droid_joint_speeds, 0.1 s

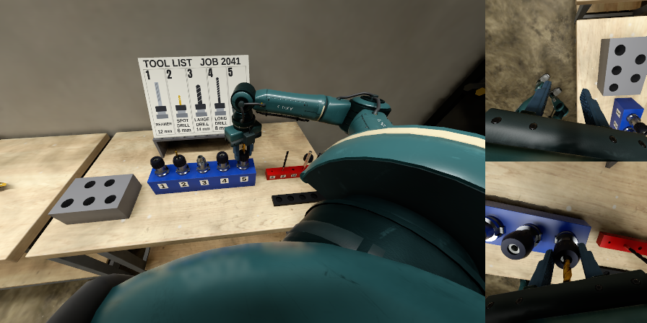R joints 62 68 -63 111 -100 94 51, 414 -326 941, 1 0 -100, -16 -99 0, 41. L joints 90 49 -77 93 -89 103 -97, 493 266 1052, 0 0 -100, 64 -77 0, 50. Torso joints 410. Base. Head -40 46. Camera 91 -52 1339, 53 -45 -72, -64 -76 0

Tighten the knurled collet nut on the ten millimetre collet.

[-0.10, 0.02, 0.11, 0.03, -0.03, -0.02, 1.94, 0.67, 0.00, 0.00, 0.00, -0.01, 0.00, 0.00, 0.00, 0.55, 0.000, 0.000, 0.000, 0.00, 0.00, 0.00]
